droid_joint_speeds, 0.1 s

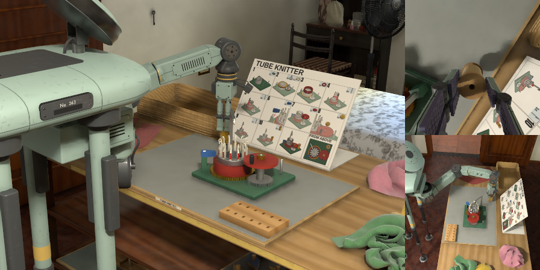R joints -50 104 79 74 79 104 36, 803 116 104, 0 0 -100, 89 46 0, 41. Torso joints 581. Base. Camera -648 -1124 763, 69 64 -34, 68 -73 1

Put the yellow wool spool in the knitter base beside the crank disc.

[0.25, 0.20, -0.27, 0.01, -0.16, 0.27, 1.32, 0.74, 0.000, 0.000, 0.000, 0.00]
